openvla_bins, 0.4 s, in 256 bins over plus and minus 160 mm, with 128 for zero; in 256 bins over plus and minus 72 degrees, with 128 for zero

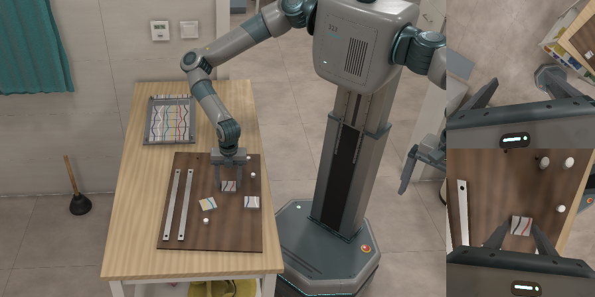R 20 135 1735, 1 76 65, 100 0 -1, 66. L 485 128 1059, 0 76 65, -73 -44 52, 128. Base. Camera 1262, 0 -76 -65

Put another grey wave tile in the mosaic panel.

128 129 129 128 128 128 132 128 128 128 128 128 128 255 128 128 128
